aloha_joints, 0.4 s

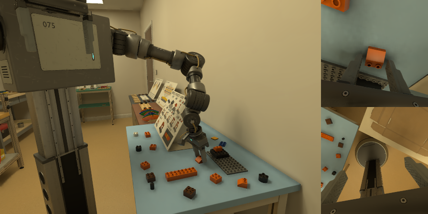R joints 142 21 -109 131 -58 37 -158, 363 -132 487, 0 0 -100, 0 -100 0, 110. L joints 70 39 -115 94 -60 -32 26, 464 363 23, 13 24 -96, -87 50 1, 46. Torso joints 924. Camera 768 -316 439, -60 77 -23, 79 61 -3
[1.224, 0.674, -2.013, 1.633, -1.052, -0.551, 0.452, 0.41, 2.474, 0.369, -1.901, 2.283, -1.006, 0.641, -2.753, 1.00, 0.924]

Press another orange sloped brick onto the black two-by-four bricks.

[1.215, 0.762, -1.953, 1.553, -0.936, -0.255, 0.234, 0.41, 2.474, 0.368, -1.901, 2.283, -1.006, 0.641, -2.753, 1.00, 0.924]
